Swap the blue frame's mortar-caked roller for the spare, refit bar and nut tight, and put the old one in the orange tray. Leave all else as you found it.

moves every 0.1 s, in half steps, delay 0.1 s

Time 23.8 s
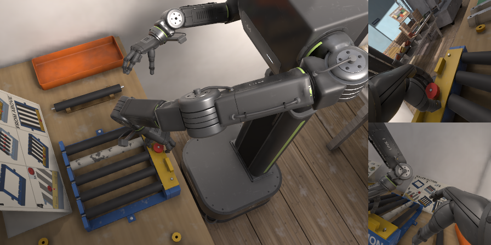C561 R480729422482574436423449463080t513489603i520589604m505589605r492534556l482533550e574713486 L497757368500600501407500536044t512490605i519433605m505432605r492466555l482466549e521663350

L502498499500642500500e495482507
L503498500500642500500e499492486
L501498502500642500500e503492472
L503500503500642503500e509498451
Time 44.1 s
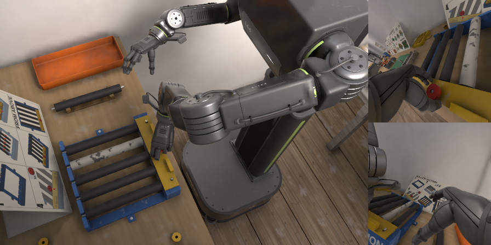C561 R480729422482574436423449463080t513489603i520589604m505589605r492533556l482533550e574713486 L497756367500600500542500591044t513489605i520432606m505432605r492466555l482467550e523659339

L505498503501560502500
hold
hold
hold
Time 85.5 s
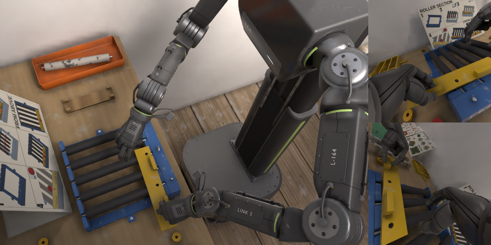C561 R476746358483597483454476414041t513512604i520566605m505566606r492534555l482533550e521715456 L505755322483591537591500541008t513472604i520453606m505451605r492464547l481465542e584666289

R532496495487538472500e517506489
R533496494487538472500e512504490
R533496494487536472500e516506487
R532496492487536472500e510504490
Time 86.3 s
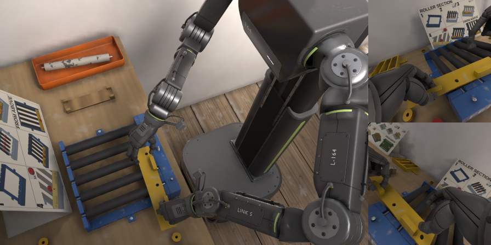C561 R488745355506596471417489446041t513512604i520566605m505566606r492534555l482533550e526717453 L505755322483591537591500541008t513472604i520453606m505451605r492464547l481465542e584666289

R532504495489534473500e524508485
R523522497491526479500e512504493
R517540499494516487500e507502499
R507550502e506502501
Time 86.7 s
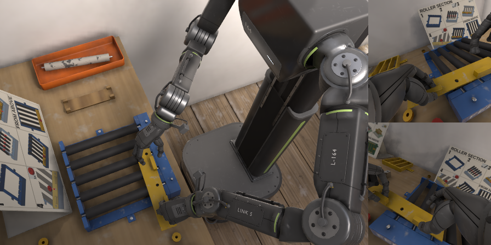C561 R493747354514592464407499463041t513512604i520566605m505566606r492534555l482533550e529718451 L505755322483591537591500541008t513472604i520453606m505451605r492464547l481465542e584666289

R503548503499504498500e506502501
R501532502
hold
hold
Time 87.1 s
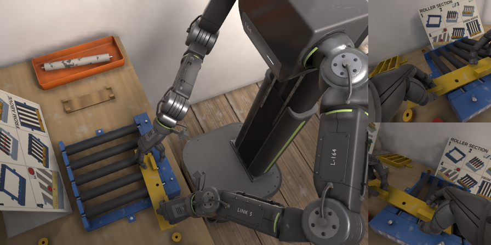C561 R493755354514592462406500465041t513512604i520566605m505566606r492534555l482533550e530718452 L505755322483591537591500541008t513472604i520453606m505451605r492464547l481465542e584666289

hold
hold
Rt500505500i500495500m500494499
hold
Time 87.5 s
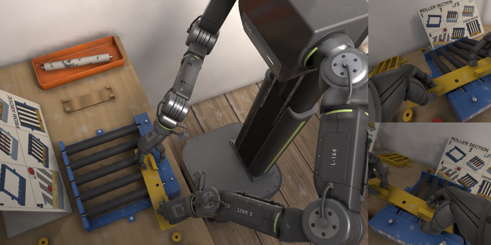C561 R493755353514592462406500465039t513513604i520565605m505565606r492534555l482533550e530718452 L505755322483591537591500541008t513472604i520453606m505451605r492464547l481465542e584666289

Rt500505500i500495500m500495500
Rt500504500i500495500m500496500
Rt500504500i500495500m500496500
Rt500504500i500495500m500495500
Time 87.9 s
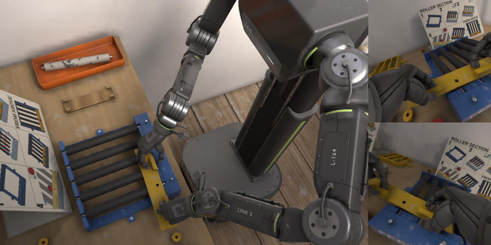C561 R493755353514592462406500465026t513519604i520558605m505558605r492534555l482533550e530718452 L505755322483591537591500541008t513472604i520453606m505451605r492464547l481465542e584666289

Rt500504500i500495500m500495500
Rt500504500i500495500m500495500
Rt500504500i500495500m500495500
Rt500504500i500495500m500495500
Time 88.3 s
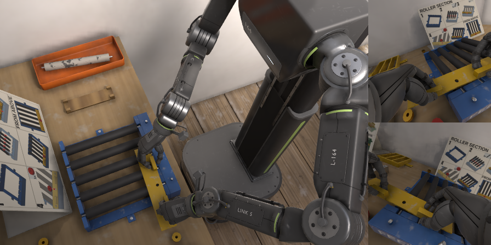C561 R493755353514592462406500465015t513524604i520552605m505552605r492534555l482533550e530718452 L505755322483591537591500541008t513472604i520453606m505451605r492464547l481465542e584666289

Rt500504500i500496500m500496500
Rt500504500i500497500
Rt500501500i500499500m501500500
Rt501515495i498492497m500493497r500500499l500500499
Rt503528488i497486494m499487493r500500497l501500498
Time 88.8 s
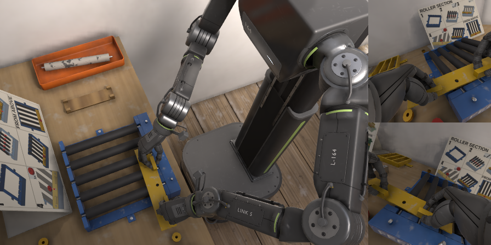C561 R493755353514592462406500465010t513526605i520549606m505549605r492534555l482533550e530718452 L505755322483591537591500541008t513472604i520453606m505451605r492464547l481465542e584666289

Rt504531484i497484492m499485491
Rt503528486i497486493m499487492l501500498
Rt503527487i496486494m501487493r500500498l501500498
Rt503526488i496487495m503488494r500500498
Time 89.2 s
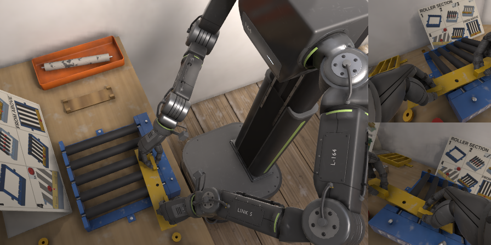C561 R493755353514592462406500465006t512528604i520547605m500547604r492534553l483533548e530718452 L505755322483591537591500541008t513472604i520453606m505451605r492464547l481465542e584666289

R501498504i498487495r500500498l500500498
Rt503524490m501488495r500500498l500500498
Rt502521491i497488495m501490495r500500498
Rt501519492i498489495m501490495r500500498l500501498
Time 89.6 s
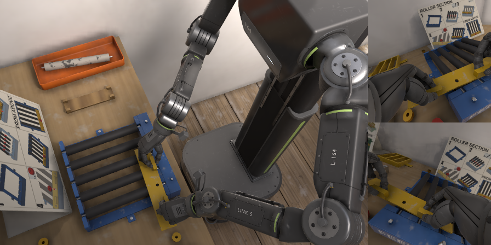C561 R493755354514592462406500465006t513528604i520547605m504547605r492534550l483533545e530718452 L505755322483591537591500541008t513472604i520453606m505451605r492464547l481465542e584666289

R500496503t501517494i498491496m501492496r500501498 L501496502
R498484501500496500500t501516495i498492497m501493497 L503484503498498501500
R497470505500492500500t501515495l500501499 L503468507498494501500
R494458521500490500500i499492497r500501499 L503458523498492501500
R492458540500492500500t500515495 L501458546500492500500t501488497
